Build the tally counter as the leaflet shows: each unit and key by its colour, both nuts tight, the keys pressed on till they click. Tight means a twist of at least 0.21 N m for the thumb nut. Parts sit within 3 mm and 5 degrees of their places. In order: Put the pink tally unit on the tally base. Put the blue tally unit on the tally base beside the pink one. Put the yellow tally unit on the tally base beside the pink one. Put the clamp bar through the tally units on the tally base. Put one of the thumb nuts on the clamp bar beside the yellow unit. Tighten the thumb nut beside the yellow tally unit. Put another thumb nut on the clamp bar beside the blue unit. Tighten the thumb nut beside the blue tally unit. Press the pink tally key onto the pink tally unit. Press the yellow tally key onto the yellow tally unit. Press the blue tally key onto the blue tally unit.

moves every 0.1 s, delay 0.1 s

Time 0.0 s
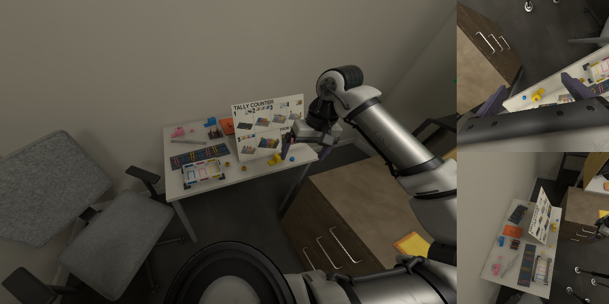C545 R559589331500600500400500501110e590565254

hold
R500497500
R500490500e500491500
R500482500e500482500
R500475500e500476500
R500475500e500476501
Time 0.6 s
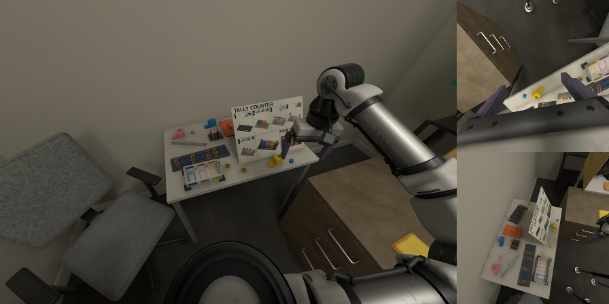C544 R556589332500600500400500503110e586567254

R500475500e500476501
R500478500e500477500
R500484500e500480499
R500493500e500489500
Re500498501
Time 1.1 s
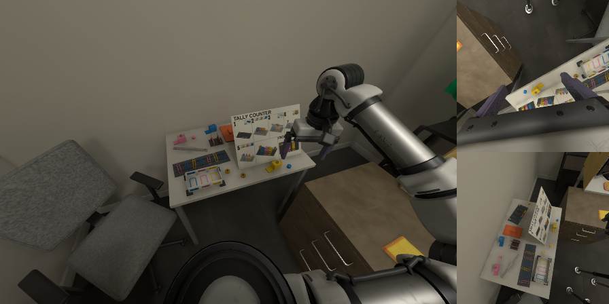C545 R559592331500600500400500502110e590568253

hold
hold
hold
R500494501503501500500e500495494
R499488503507502500500e499488489
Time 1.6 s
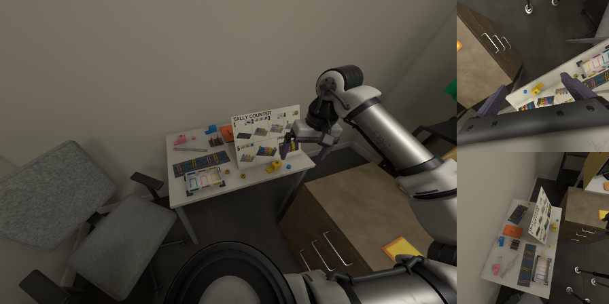C545 R559593331500600500400500502110e590568253

R499480505511504499500e498481483
R499475507514504499500e496476479
R500475508514504499500e495476478
R500478507513504499500e497487482
R500483505510504500500e499496488
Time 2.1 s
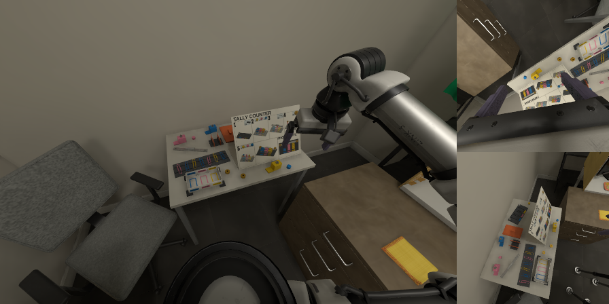C545 R559582334502598521400501509110e588559245

R500488503507502500500
R500493502504501500500
R500497501
hold
hold
hold
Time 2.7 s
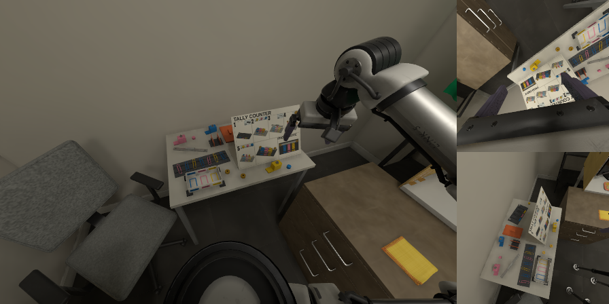C545 R559577335503595530401500512110e588558241

B504496505
B511489514
B519481524
B527474533
B533469540
B538465546
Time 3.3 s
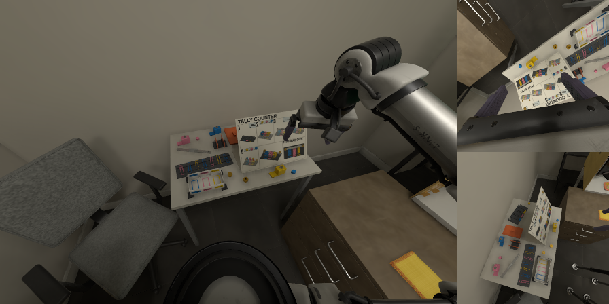C545 R560575341503595530401500510110e591555248

B541462549
B542461550
B541462550
B538464547
B534468542
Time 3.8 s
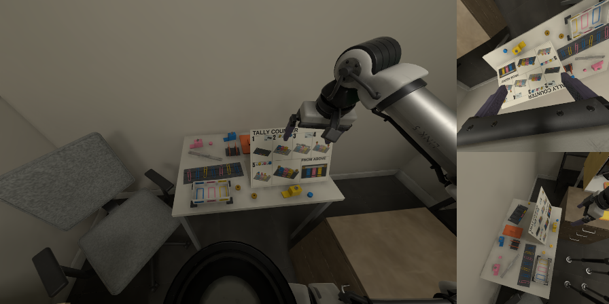C545 R558574343502596530400500509110e590554250

B529473535
B522480527
B514487517
B505495507
hold
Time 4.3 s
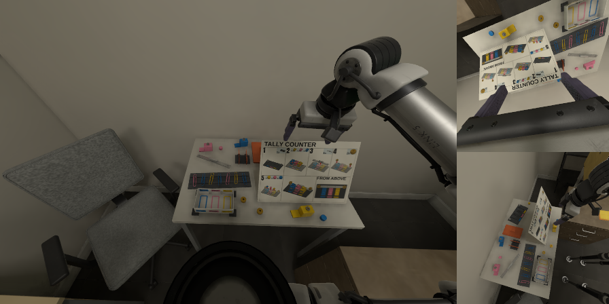C545 R557575339503596529401500511110e587555245

hold
B504498500
B514495501
B527491501
B539488500
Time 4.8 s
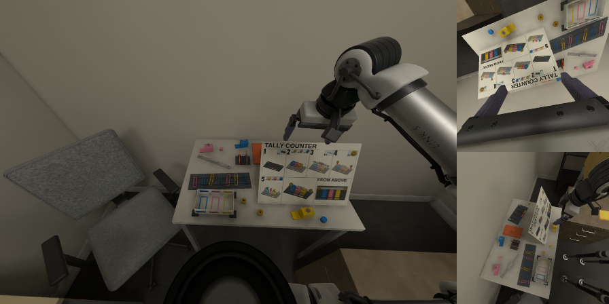C545 R558575339503595530401500511110e588556246

B549484500
B557482500
B561480500
B562480500
B559481500
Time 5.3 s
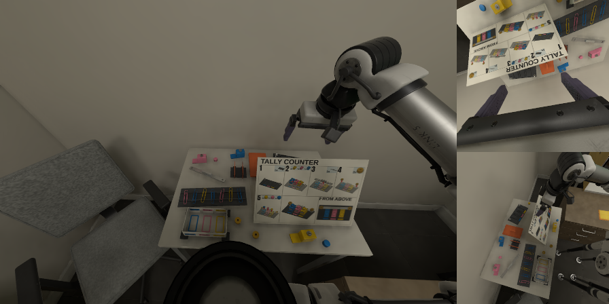C545 R564579340503595530401500512110e593559246

B553484500
B543486500
B532490500
B519494500
hold
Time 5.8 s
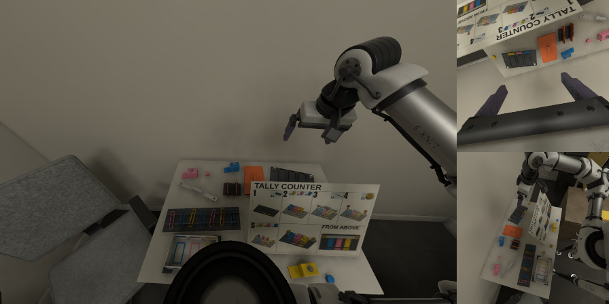C545 R560574341503596529401500510110e591554247

hold
hold
hold
hold
hold
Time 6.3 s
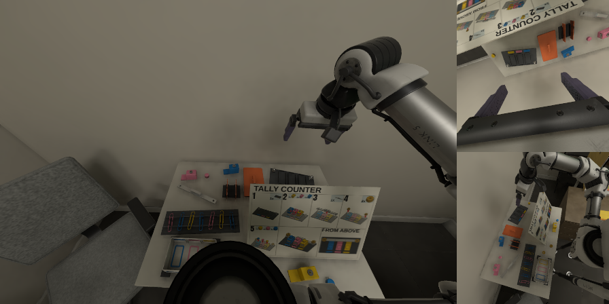C545 R558572337503595530401500513110e586552243

hold
hold
hold
hold
R498501502
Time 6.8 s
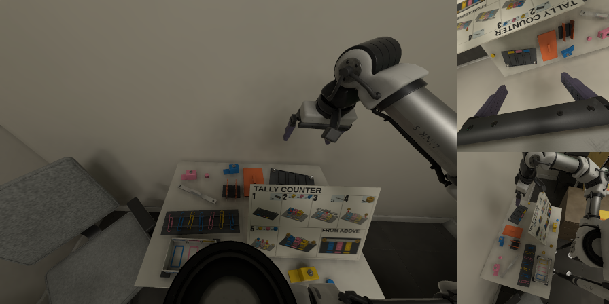C545 R556578339503595529401500512110e585559245

R494504506499499501500
R489508512498498502500
R483512517498497503500e499497519
R477516521497497504500e498496524
R472518524497496504500e497497530
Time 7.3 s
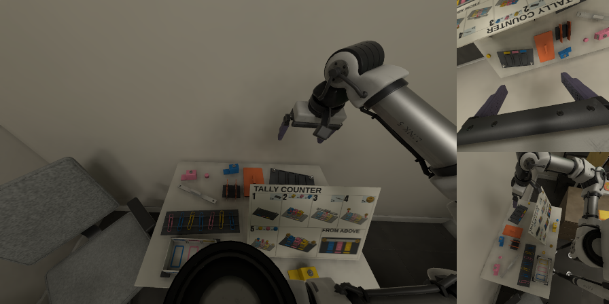C545 R551582344499596527401497509110e584558253

R466522527496496505500e496499536
R461526529495496505500e493498541
R455529530494495505500e490497545
R451531529494495504500e486497548
R447534527494496504500e482497550
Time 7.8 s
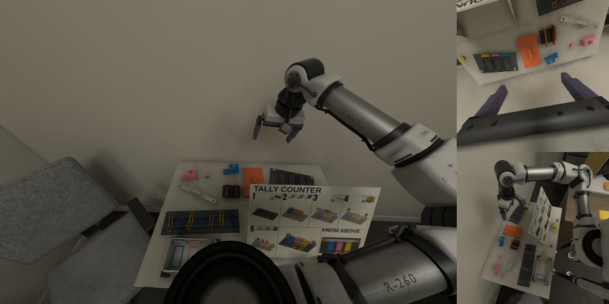C545 R533593358490598519401490503110e582557270

R443537525493496503500e478497551
R441538522493496502500e473496552
R440540518493496501500e469497551
R440541515494497501500e466498548
R440541512494498500500e461496546
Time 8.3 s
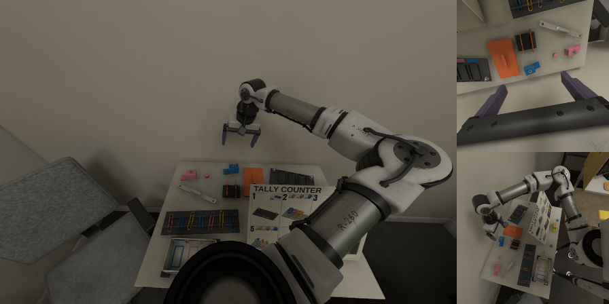C545 R504613370485599505401485498110e569555296

R442540508495498498500e457494543
R445538506496498497500e455495539
R448536503498498497500e454496535
R452535502499498497500e454496530
R456532501500499497500e454495526
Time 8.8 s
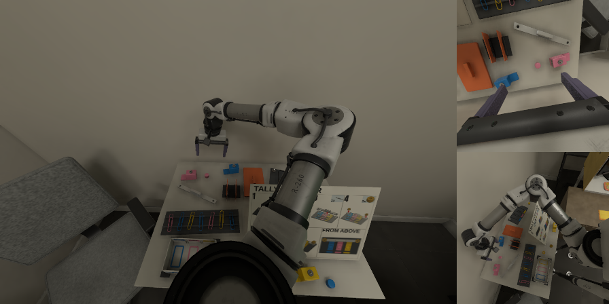C545 R475633374489599495401488495110e547553318

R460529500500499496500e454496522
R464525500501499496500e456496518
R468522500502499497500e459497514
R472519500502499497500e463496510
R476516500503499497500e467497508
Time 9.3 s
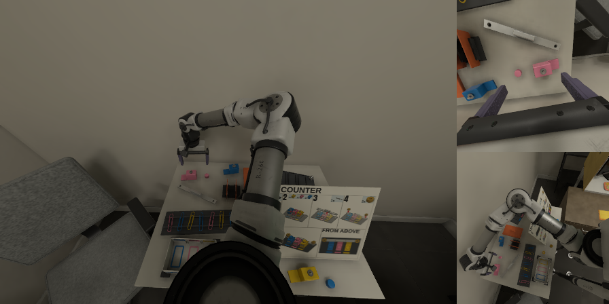C545 R455648375495600495400495493110e524551330

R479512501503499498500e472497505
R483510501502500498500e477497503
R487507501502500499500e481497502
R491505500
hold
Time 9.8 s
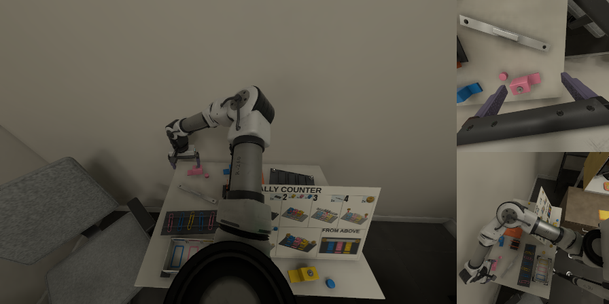C545 R444654375500600499400499492110e510550332

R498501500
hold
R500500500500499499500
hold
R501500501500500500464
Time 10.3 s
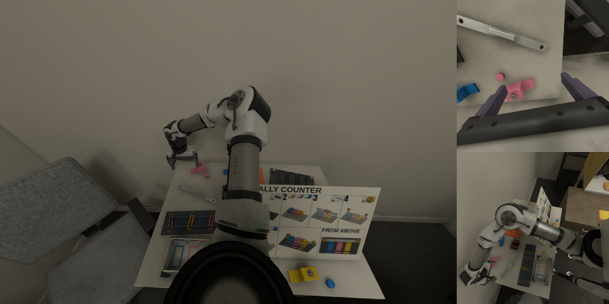C545 R443655375500600500400500492110e508550333

R504501504500500500500
R509501508500499500500e509507501
R516502514500497500500e516513502
R521502518500497500500e521519503
R523502521500497500500e521520502
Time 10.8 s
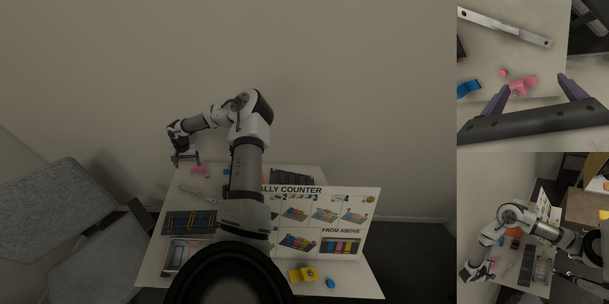C545 R447655378500600500401500489089e512553333

R524504521500497500500e517516501
R520508518501497500500e511513501
R514513513e504511502
R508514507500499500500
R504512503
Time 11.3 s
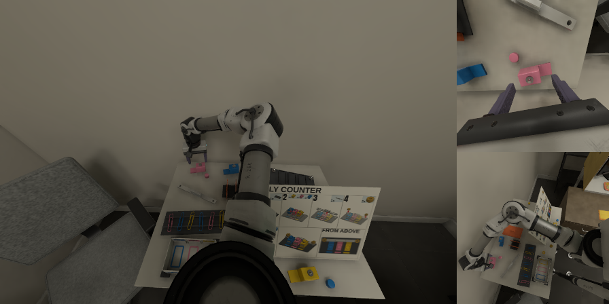C545 R457659388500600500401500484074e519561334

R501507501
hold
hold
hold
R500503500
R500508500
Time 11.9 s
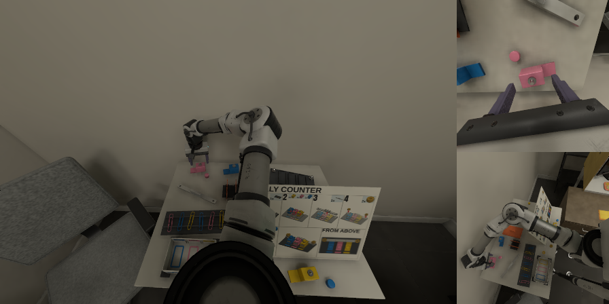C545 R458662389500600500401500484074e519564335

R500514500
R500518501
R501519500
R500517500
R500513500
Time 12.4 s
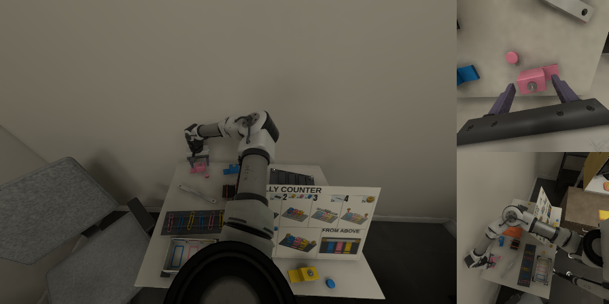C545 R459669389500600500401500484074e518568336

R500509500
hold
hold
hold
R500500500500500500460
R500500500500500500460
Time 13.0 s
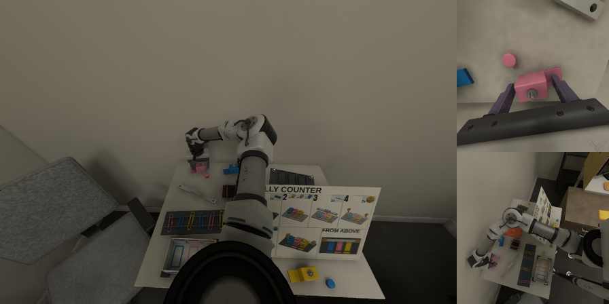C545 R459673389500600500401500484074e517570336

R500500500500500500460
hold
hold
R500500500500500500460
R500500500500500500490
R500500500500500500490
R500500500500500500490
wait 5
R500491500
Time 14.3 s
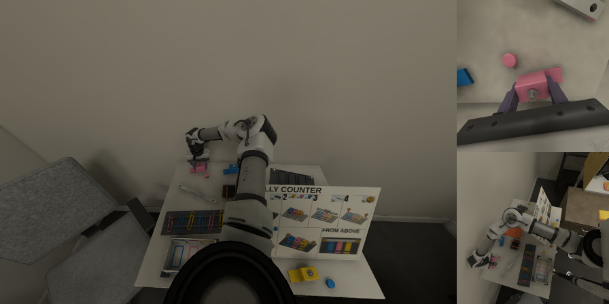C545 R459673389500600500401500484052e518570336

R500481499
R502468498500501500500
R504461497500503500500
R513463494500508500500
R521470490500513500500e525482488
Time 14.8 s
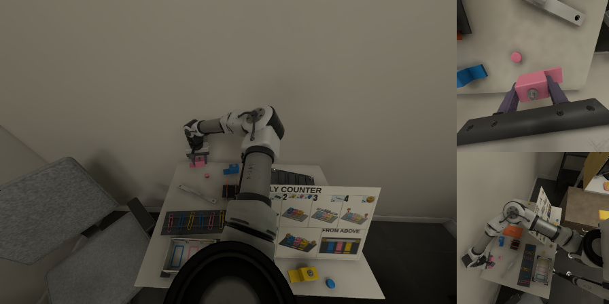C545 R461658387500600501401500489052e522560333

R528481489500517500500e529488487
R530489489499518500500e526489487
R530493489499518500500e528496487
R529493490500518500500e528497486
R529493489500518500500e528498485
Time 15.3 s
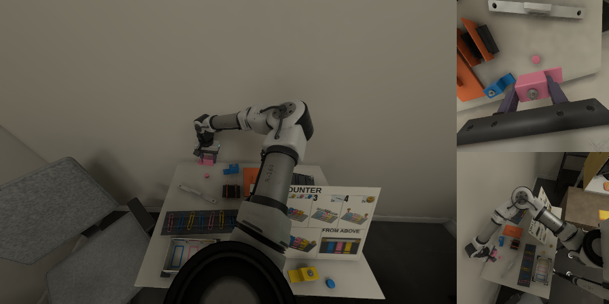C545 R474652382500600500402500518052e534556327

R530493489500518500500e529501484
R530494488499518500500e527499483
R529494488500518500500e523495483
R529493489500518500500e525500482
R530494490500518500500e525502481
